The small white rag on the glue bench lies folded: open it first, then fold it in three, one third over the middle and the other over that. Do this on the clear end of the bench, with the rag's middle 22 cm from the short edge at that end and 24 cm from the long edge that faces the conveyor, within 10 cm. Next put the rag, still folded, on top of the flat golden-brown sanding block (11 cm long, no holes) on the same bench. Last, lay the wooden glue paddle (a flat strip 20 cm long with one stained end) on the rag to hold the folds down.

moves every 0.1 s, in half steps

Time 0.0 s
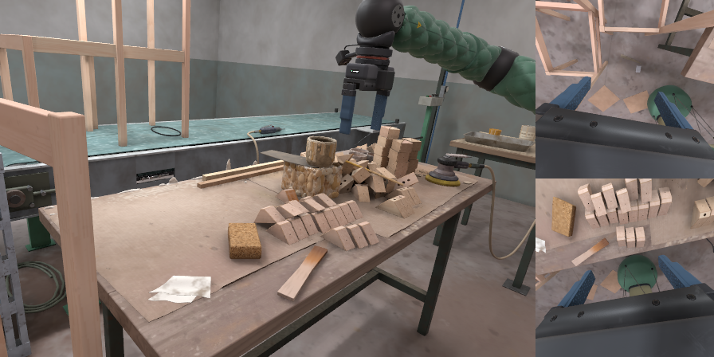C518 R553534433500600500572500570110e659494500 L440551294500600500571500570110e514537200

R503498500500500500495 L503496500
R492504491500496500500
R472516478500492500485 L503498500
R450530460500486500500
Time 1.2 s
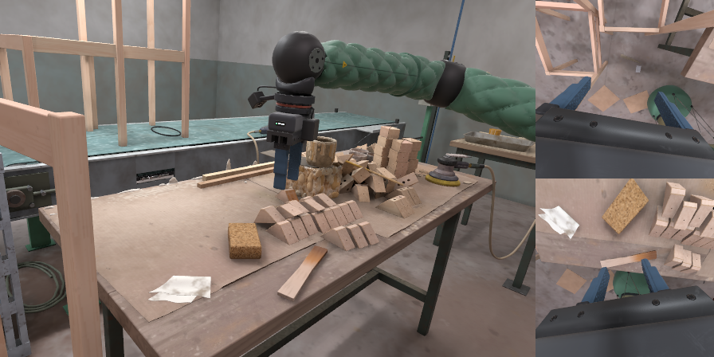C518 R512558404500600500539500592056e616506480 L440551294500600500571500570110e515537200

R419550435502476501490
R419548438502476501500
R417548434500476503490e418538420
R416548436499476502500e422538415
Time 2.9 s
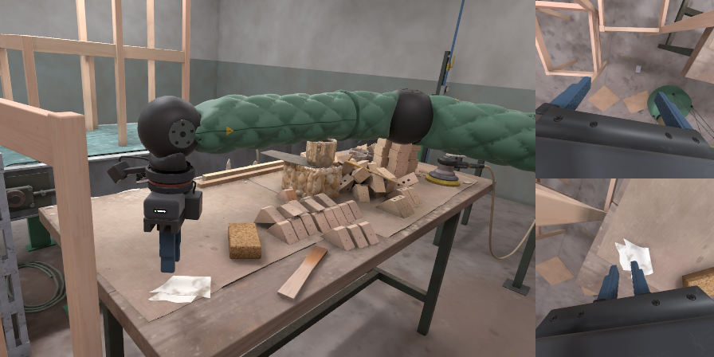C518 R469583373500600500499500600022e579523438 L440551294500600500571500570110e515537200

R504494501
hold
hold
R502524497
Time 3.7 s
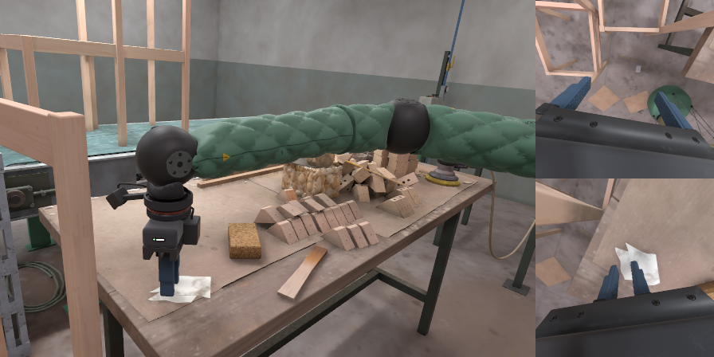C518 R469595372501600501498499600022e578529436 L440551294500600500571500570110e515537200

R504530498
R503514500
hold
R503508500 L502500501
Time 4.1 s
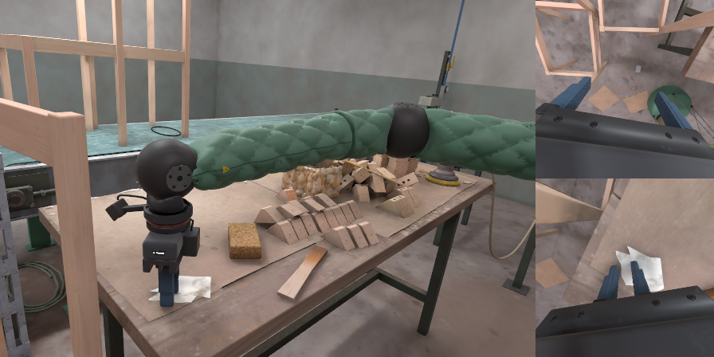C518 R469598372500600502498498600022e577530436 L440550294500600500571500570110e515537200

hold
R503508500498500499493
R504506501
R503504502499500502488
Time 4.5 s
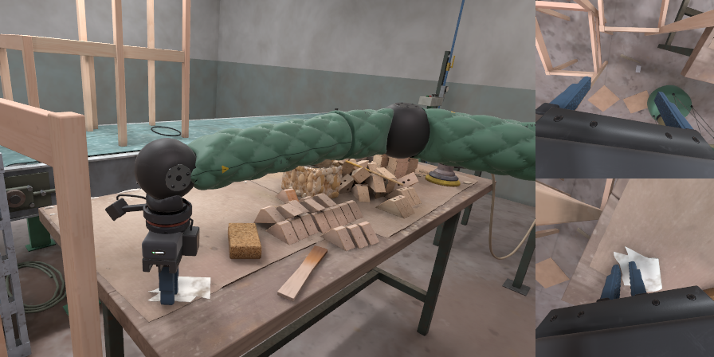C518 R469598372501600502498498600015e577530435 L440551294500600500571500570110e514537200

R503502502
R503504502498500499497
R503504502498500499500
R503504502
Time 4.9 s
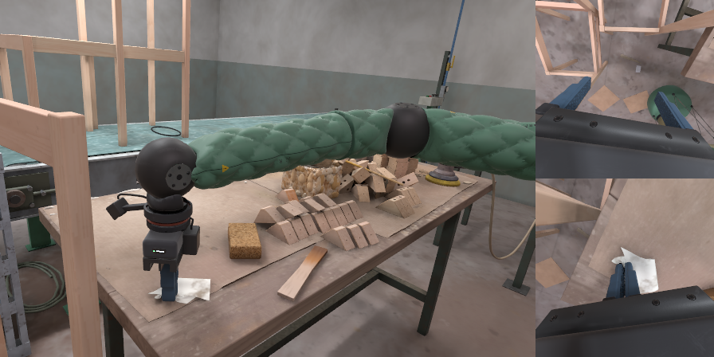C518 R469598373501600502498498600004e578531436 L440551294500600500571500570110e515537200

hold
hold
L503496500
hold
hold
hold
hold
hold
hold
R503504502
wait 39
R503500502
R503478502
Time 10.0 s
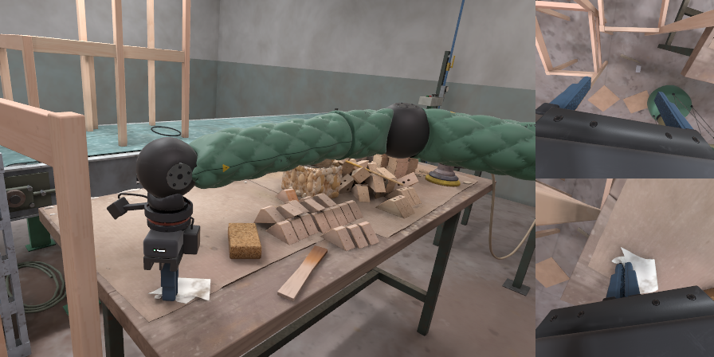C518 R469597373501600501498499600004e578531436 L440551294500600500571500570110e514537200

R503452502
R502428504
R500414513
R498414534 L504496501
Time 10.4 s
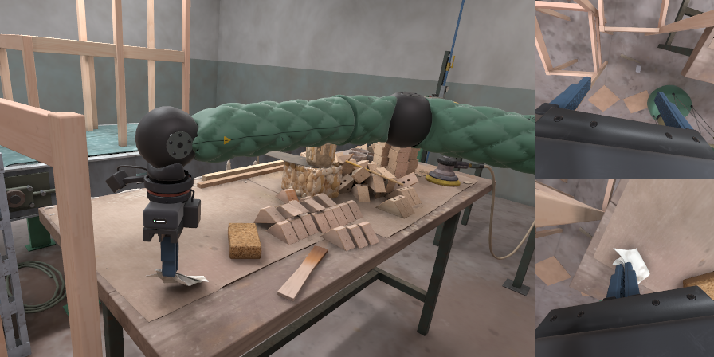C518 R469584374500600502498498600003e579524437 L440551294500600500571500570110e515537200

R495420555
R492434558
R494456543
R497478523
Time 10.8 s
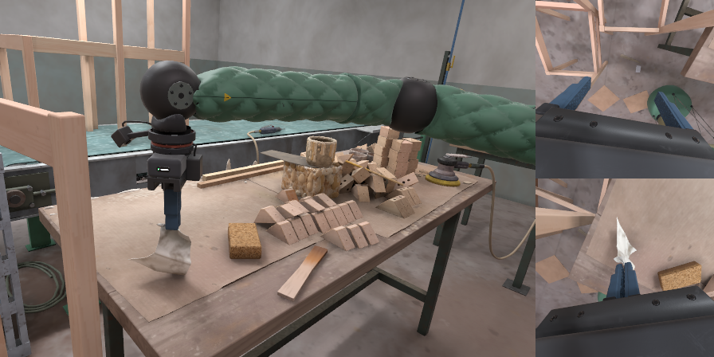C518 R467571385501600501498499600003e581517440 L440551294500600500571500570110e515537200

R501490508
hold
L503496500
hold
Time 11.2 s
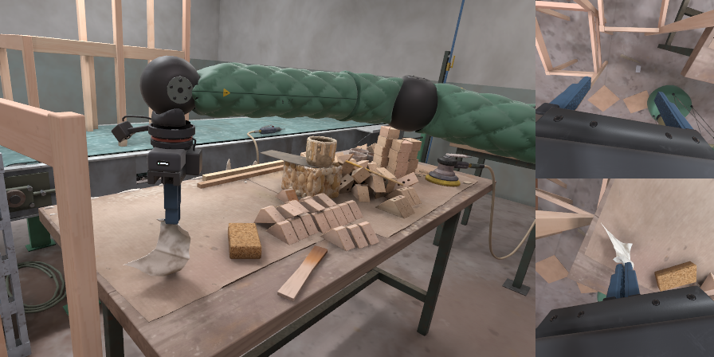C518 R467570386501600501498499600003e581517441 L440551294500600500571500570110e515537200

hold
R504498498
hold
hold
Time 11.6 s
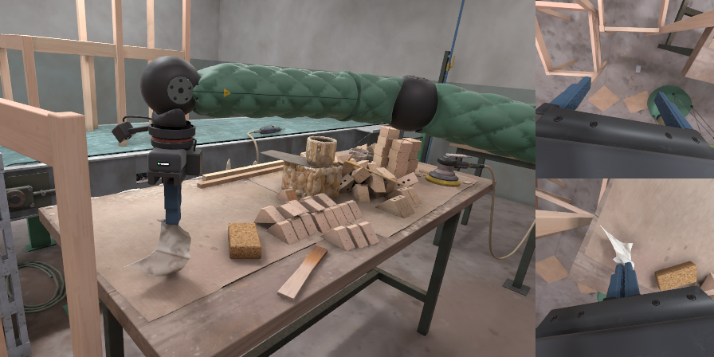C518 R467570386501600502498498600003e581517441 L440551294500600500571500570110e515537200

hold
hold
hold
hold
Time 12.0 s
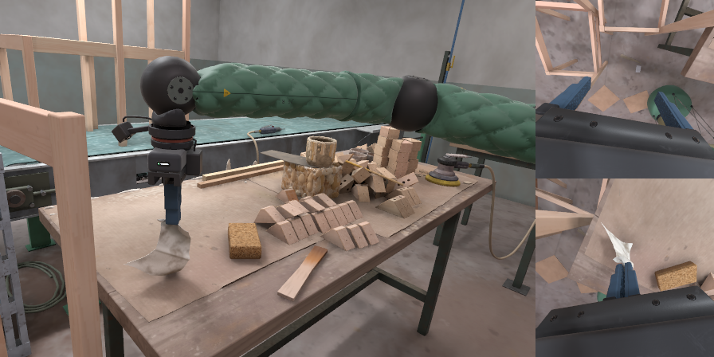C518 R467570386501600502498498600003e581517441 L440551294500600500571500570110e515537200

hold
hold
hold
hold
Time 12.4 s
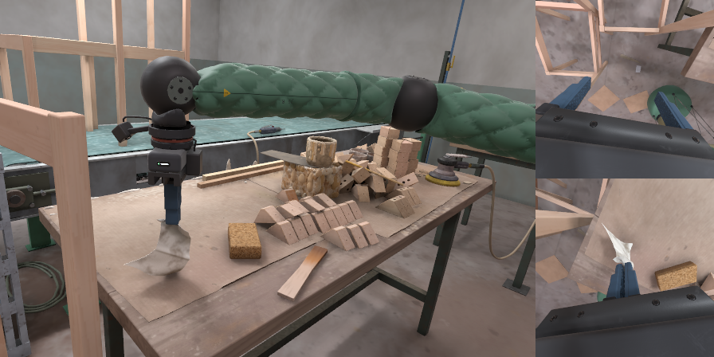C518 R467570386501600502498498600003e581517441 L440551294500600500571500570110e515537200

hold
hold
hold
R493492528499510502500
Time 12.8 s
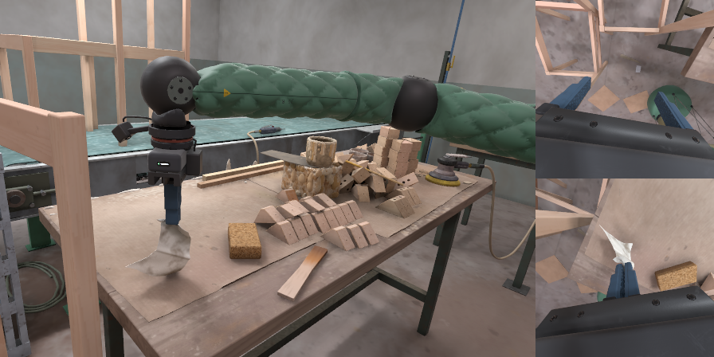C518 R467570386501600502498498600003e581517441 L440551294500600500571500570110e515537200

R480488558499522502500
R468484589499534502500
R460482606500542500500
R455478618499544502500
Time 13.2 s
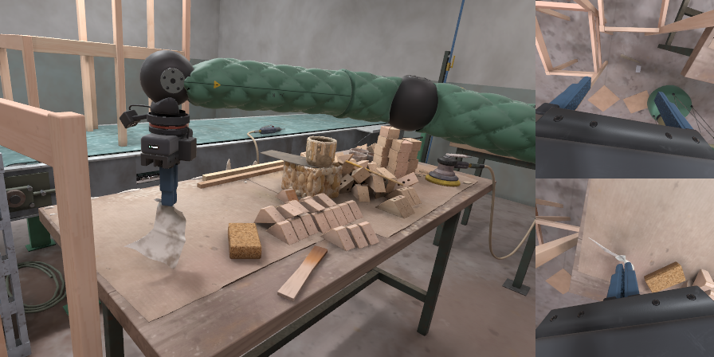C518 R461568403501600501521499598002e582516441 L440551294500600500571500570110e515537200

R457480619499544502495
R466494611500540503500
R477514597502534501500
R498540573502520501500
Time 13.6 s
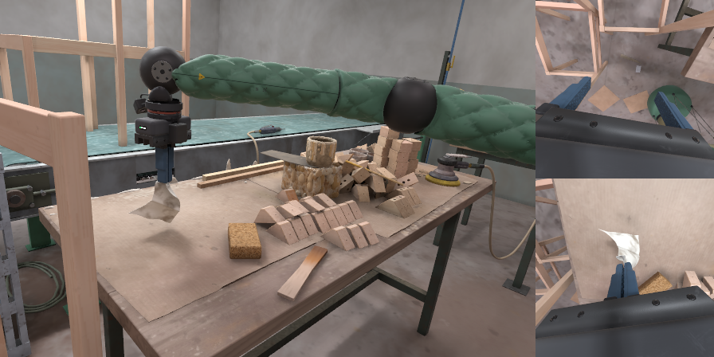C518 R453567427500600499548500588002e580518438 L440551294500600500571500570110e515537200

R518560555
R530564552
R533556552
R531550548
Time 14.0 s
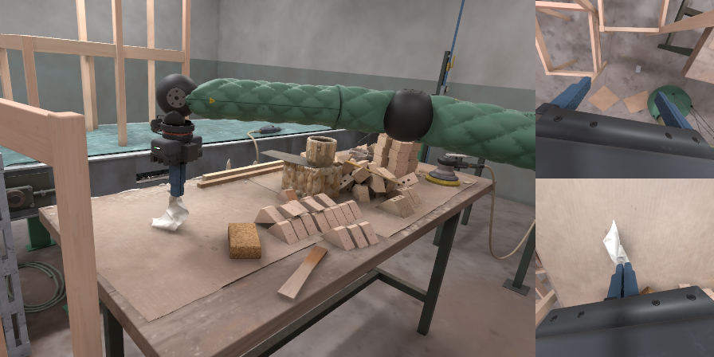C518 R457580439500600500551500586002e585524449 L440551294500600500571500570110e515537200

R529548541
R526546538
R526546538
R524538534
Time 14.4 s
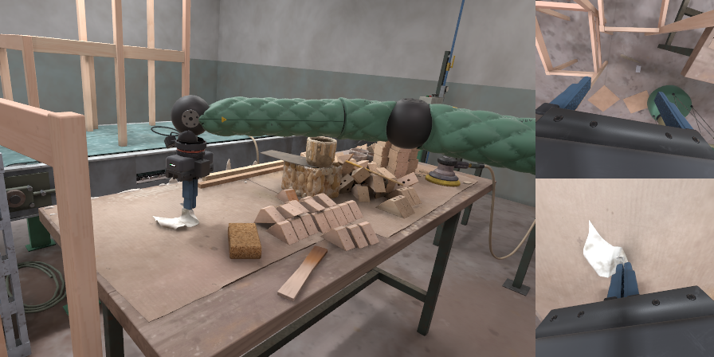C518 R463591447500600500551500586002e590530457 L440551294500600500571500570110e515537200

R523530536
R519522531
R519516528500502500518
R513506516
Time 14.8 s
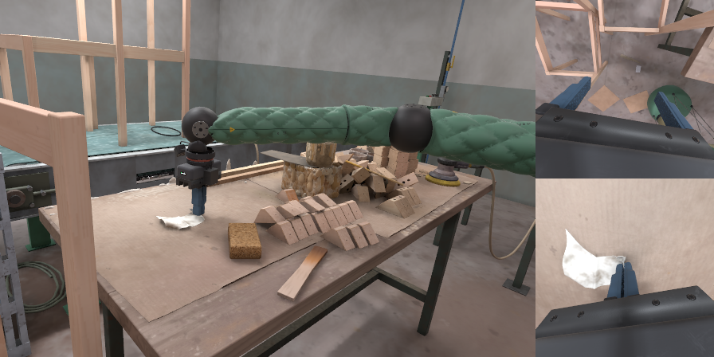C518 R467597454500600500551500586002e594533462 L440551294500600500571500570110e515537200

R508500509500500500500
hold
R504490501
R501464498
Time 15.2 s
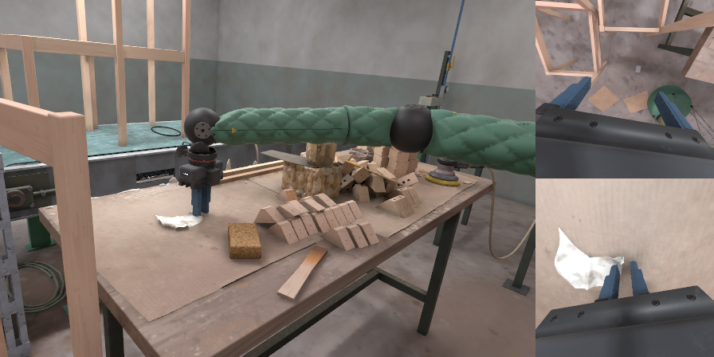C518 R467597455500600500551500586020e595533463 L440551294500600500571500570110e515537200

R497436498
R489424494
R486430492
R491456493
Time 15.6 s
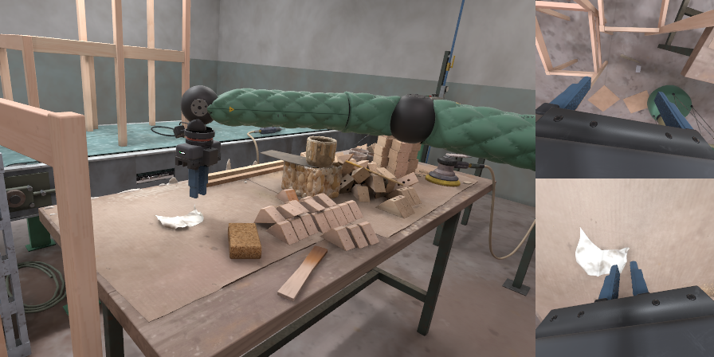C518 R465583454500600500551500586020e593526460 L440551294500600500571500570110e515537200

hold
hold
hold
R499512494501516498493
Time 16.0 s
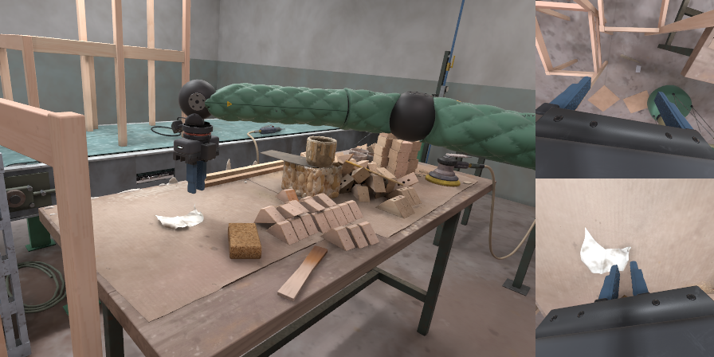C518 R464582454500600500551500586020e592525459 L440551294500600500571500570110e515537200

R496528489505532497480
R491542485507544495500
R493544487507548495500
R499544492505536497500
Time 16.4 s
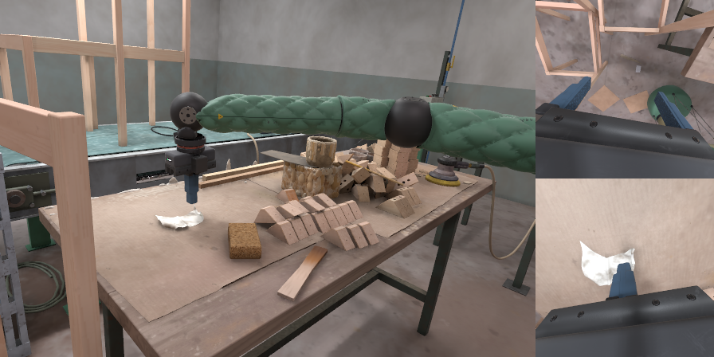C518 R462588452503600503571496571000e587529453 L440551294500600500571500570110e515537200

R504534498504516498500
R508528503
R508524503
R508514512
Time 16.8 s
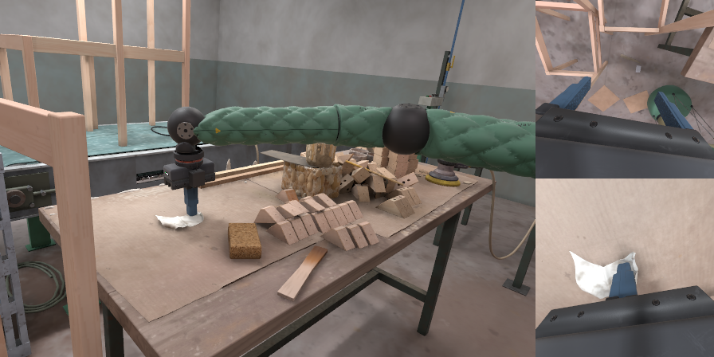C518 R463597452505600505578493562000e587532453 L440551294500600500571500570110e515537200

R508504519
R510502529
R511500532
R510500533
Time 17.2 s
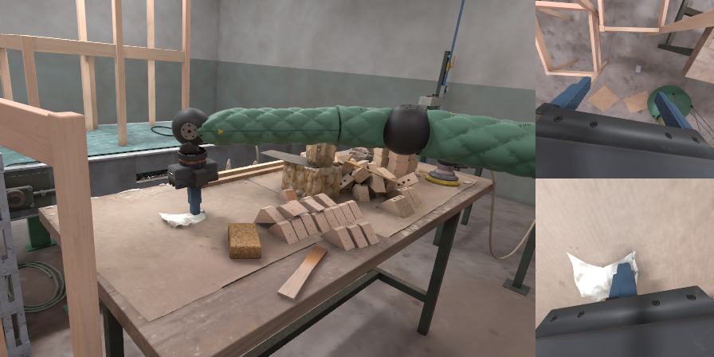C518 R464597457505600504578493562000e588533455 L440551294500600500571500570110e515537200

R510500529500500500511
R511500522
R514500514500500500522
R514500508
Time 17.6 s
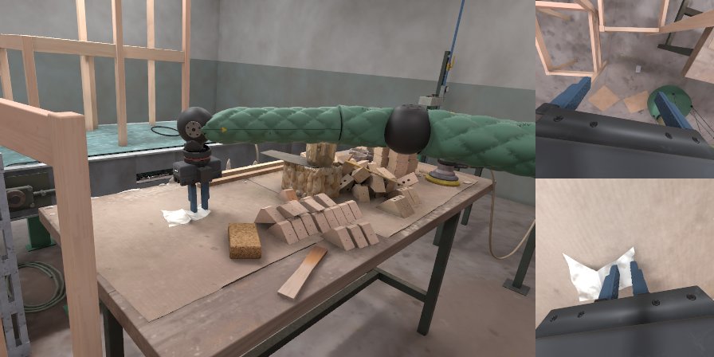C518 R466597462505600504578493562022e590533457 L440551294500600500571500570110e515537200

R512500507500500500510
R512500507
R513500506
R512498504
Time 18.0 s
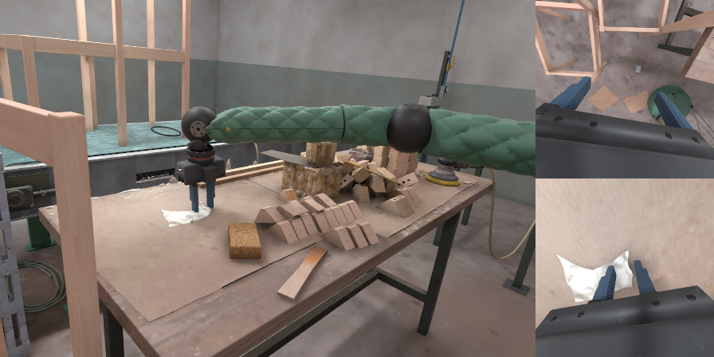C518 R468597463505600504578494562032e592532460 L440551294500600500571500570110e515537200

R508492503
R504466501
R503438500498500503490
R501422498495500506500
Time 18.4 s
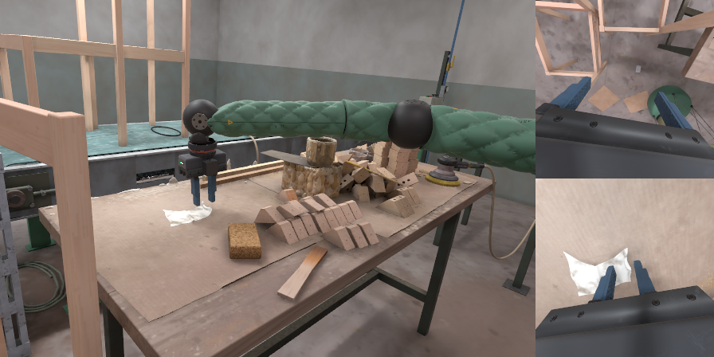C518 R468591464504600503578494562032e593529461 L440551294500600500571500570110e515537200

R501428498493500509500
R501456496
R503482500498500503500
hold
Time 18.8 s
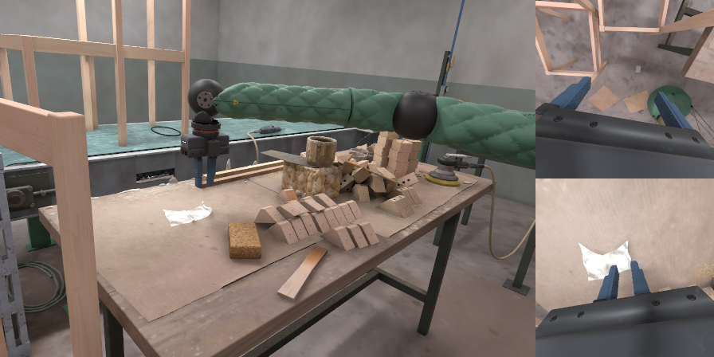C518 R468581463500600500578500562022e595525463 L440551294500600500571500570110e515537200

hold
R503496500
hold
hold
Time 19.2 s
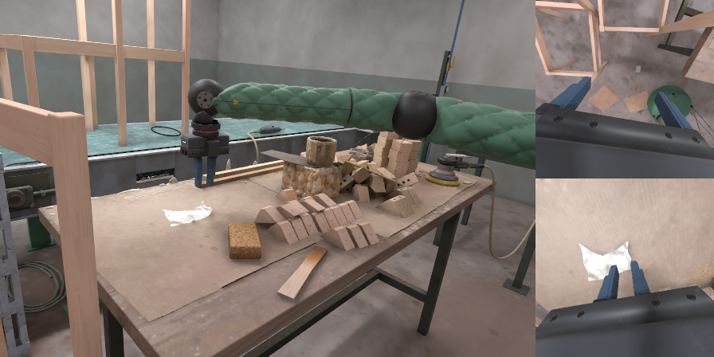C518 R468581464500600500579500562022e595525463 L440551294500600500571500570110e515537200

hold
R507524501499502502497
R510550503499504502500
R513564506499504502500
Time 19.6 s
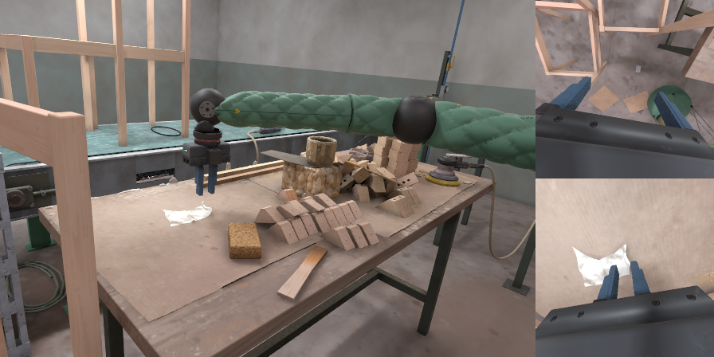C518 R469589464499600500580501560022e596528465 L440551294500600500571500570110e515537200

R512558502499504502500
R507546501
R504532501
R503514500
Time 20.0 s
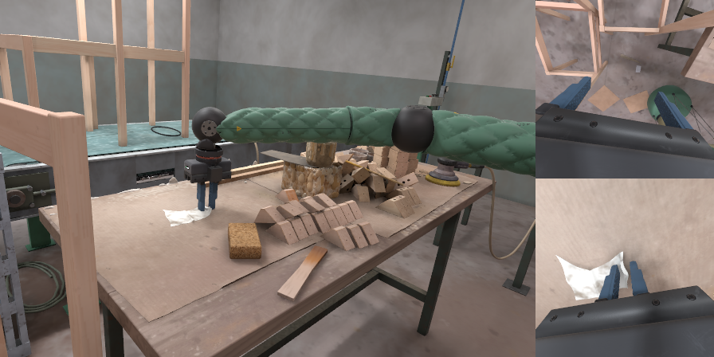C518 R469598464499600499581502559019e597533466 L440551294500600500571500570110e515537200

R501502498499500502489
hold
R501502498500500500497
R500502497
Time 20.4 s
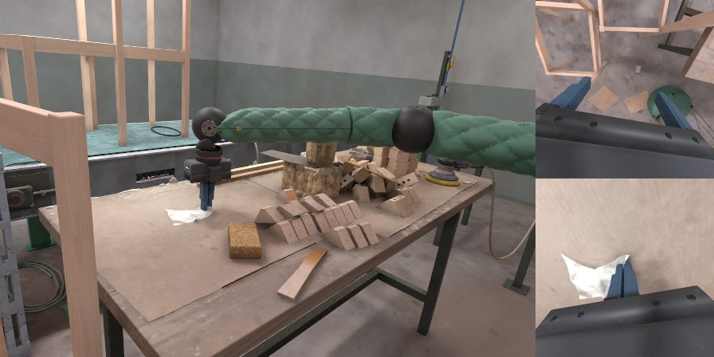C518 R469598464498600499580502559002e597534466 L440551294500600500571500570110e515537200

R500502497500500500505
hold
hold
R501502498502500501495
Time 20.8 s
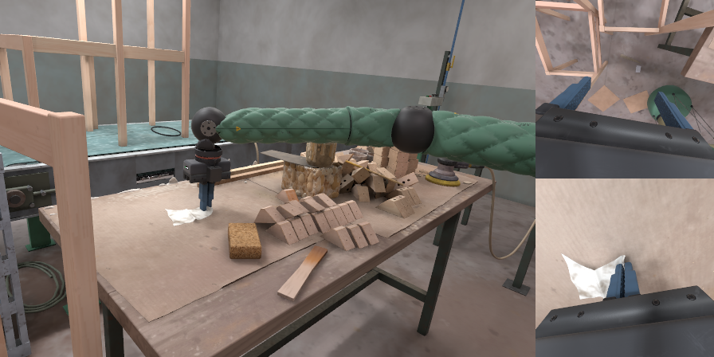C518 R469598464499600499581502559003e597534466 L440551294500600500571500570110e515537200

hold
R503502500500500500500
hold
R501498498
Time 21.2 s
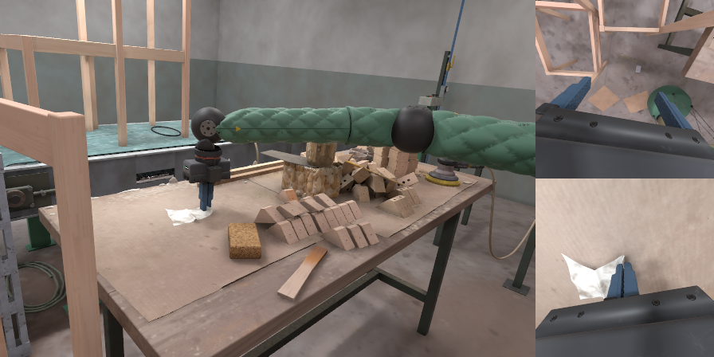C518 R469598464499600499580502559002e597534466 L440551294500600500571500570110e515537200

R500484497501500498500
R495468493
R492462488501500498500
R487470484
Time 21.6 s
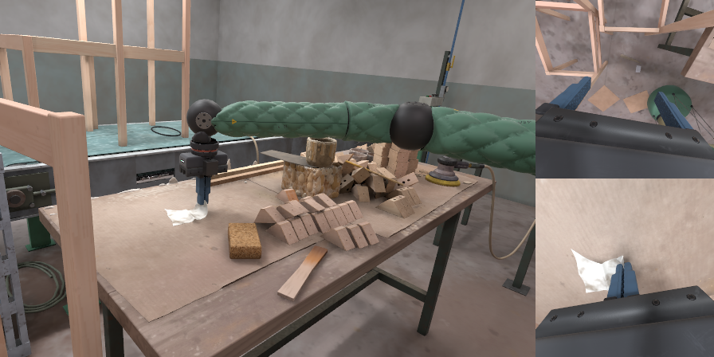C518 R467592462500600500580500559002e595531463 L440551294500600500571500570110e515537200

R481480482
R479490481
R481502479
R484510485502500501500
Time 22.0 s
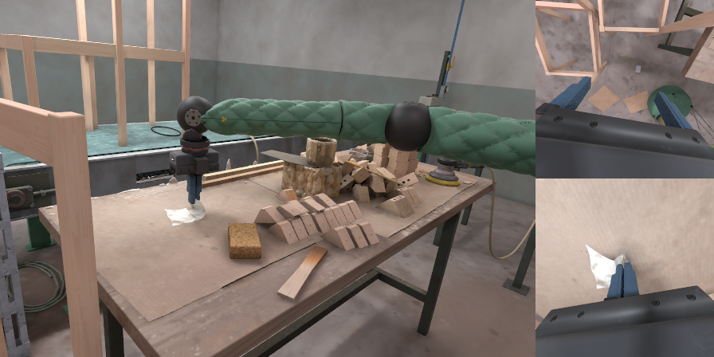C518 R462592459500600500580500559002e590531456 L440551294500600500571500570110e515537200

R489516488
R493518492
R498518493
R500514497500500500516
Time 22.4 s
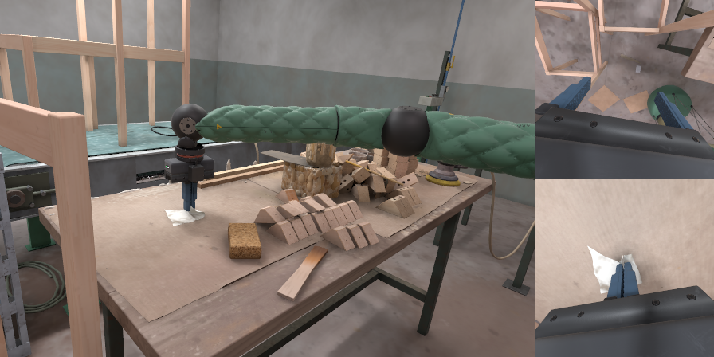C518 R460596457500600500580500559002e587533453 L440551294500600500571500570110e515537200

R500508497
R499500494
R499496494
R498496496
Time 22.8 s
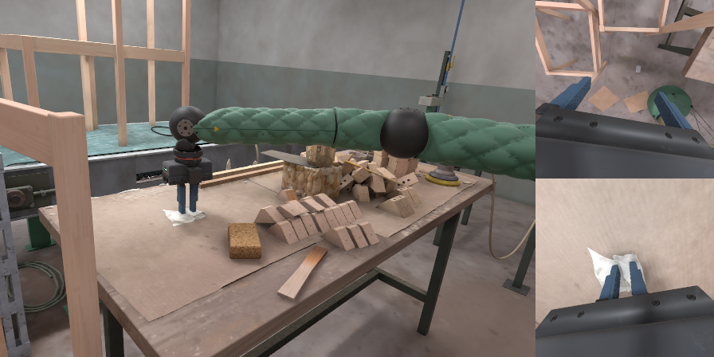C518 R458597456500600500581500559018e586534451 L440551294500600500571500570110e515537200

R500494497
R502490497
R502474497
R499458492500500500504
